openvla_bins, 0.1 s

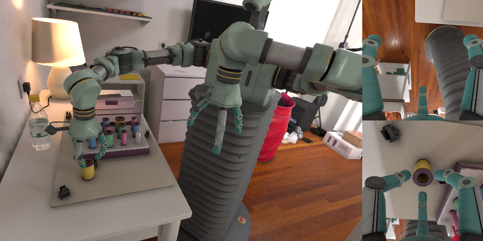R -304 119 702, -14 88 44, 3 -44 90, 47, tips 0 -32 147, 27 16 147, -27 16 147. L 94 33 602, -14 88 45, -81 -36 46, 142, tips 0 82 147, 71 -41 147, -71 -41 147. Base. Camera 553, 14 -88 -45

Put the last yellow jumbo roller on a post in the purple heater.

127 132 130 128 128 128 96 128 128 128 128 128 128 128 128 128 128 128 128 128 128 128 255 128 128 128 128 128 128 128 128 128 128 128 128
